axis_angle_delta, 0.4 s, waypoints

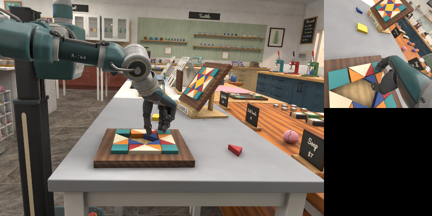R 426 -374 50, -1 0 -100, 70 72 0, 41, tips 15 21 124, 24 77 125, 7 77 125, -10 40 63, -22 40 57. Base. Camera 387 -1028 261, 8 97 -22, 100 -7 5

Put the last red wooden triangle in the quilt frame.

position: 13.6 -3.1 1.7; rotation: 0.00 -0.01 -1.00 20.9; gripper: 3.6; thumb: 0.0 0.0 0.0; index: 0.0 -0.4 0.0; middle: 0.0 -0.4 0.0; ring: 0.0 0.0 0.3; little: 0.1 -0.1 0.2
base: 0.0 0.0 0.0
